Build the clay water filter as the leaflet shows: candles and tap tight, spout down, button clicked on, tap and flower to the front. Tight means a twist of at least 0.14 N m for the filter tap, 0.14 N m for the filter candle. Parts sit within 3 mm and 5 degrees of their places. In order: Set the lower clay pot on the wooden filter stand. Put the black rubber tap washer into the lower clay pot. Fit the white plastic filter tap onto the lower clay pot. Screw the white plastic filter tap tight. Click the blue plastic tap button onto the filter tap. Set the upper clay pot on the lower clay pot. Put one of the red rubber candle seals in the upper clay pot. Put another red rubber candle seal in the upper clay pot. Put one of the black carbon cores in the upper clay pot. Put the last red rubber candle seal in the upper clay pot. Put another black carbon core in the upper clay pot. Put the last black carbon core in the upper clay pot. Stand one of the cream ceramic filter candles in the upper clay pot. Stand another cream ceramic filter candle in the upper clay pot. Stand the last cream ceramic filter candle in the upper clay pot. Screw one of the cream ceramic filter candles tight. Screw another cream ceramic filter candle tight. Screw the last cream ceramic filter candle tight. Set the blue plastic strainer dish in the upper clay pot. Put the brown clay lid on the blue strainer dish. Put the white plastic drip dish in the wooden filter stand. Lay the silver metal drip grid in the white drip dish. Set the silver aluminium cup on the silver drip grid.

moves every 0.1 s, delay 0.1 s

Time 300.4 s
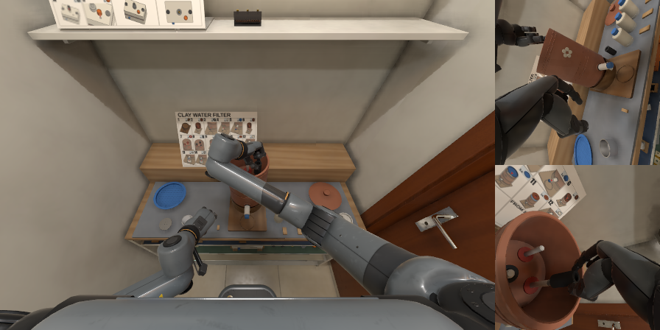C550 R511628359541591490541491591012t517526624i525565625m506545564r486543556e550606287 L461656308468588535443511419020t517479624i526428625m506456574r487460566e392598219 E500550

R500503497502500500500
R500503499
R501503500
R501504500
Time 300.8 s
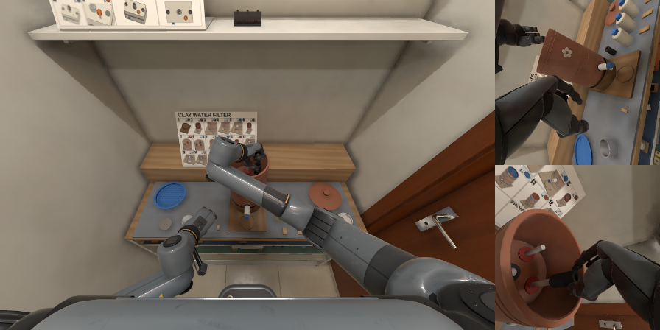C550 R511630358541591492541489591012t517526624i525565625m506545564r486543556e551607286 L461656308468588535443511419020t517479624i526428625m506456574r487460566e392598219 E500550

R500505500
R500504500
R500504500
R500504500
